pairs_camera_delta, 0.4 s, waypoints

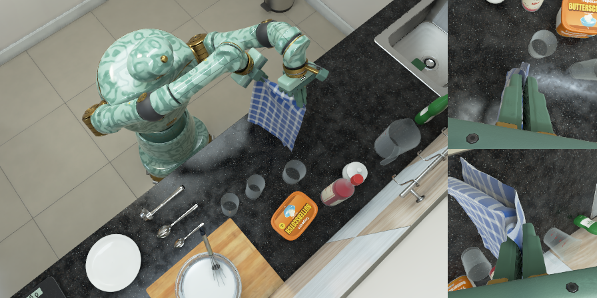R 131 -240 1094, 55 11 82, 60 -74 -30, 4. L 241 -146 1021, 29 63 72, -78 59 -21, 4. Camera 1280, -1 -33 -94

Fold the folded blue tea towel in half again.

R: position x=-26 y=+31 z=+14 rotation rx=-0.2 ry=+0.5 rz=-0.1 grip=-3 | L: position x=-27 y=+33 z=+21 rotation rx=-0.1 ry=+0.4 rz=-0.2 grip=+1
